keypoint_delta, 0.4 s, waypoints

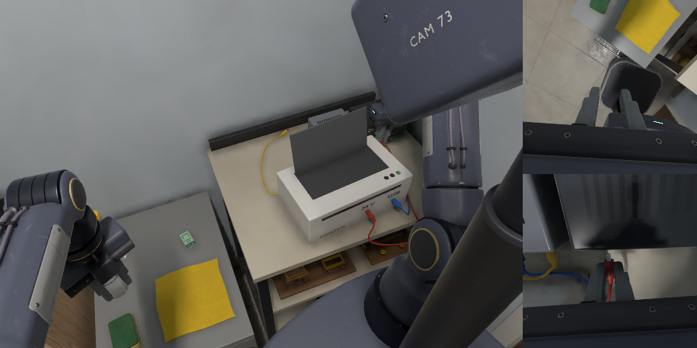R 291 777 823, -16 98 -8, 93 17 32, 11. L -294 558 278, 0 100 -2, 67 1 75, 27. Base. Camera 825, -6 74 67, 100 9 0

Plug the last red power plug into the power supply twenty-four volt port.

R498501503509502504490498497 L500500500 B500500500
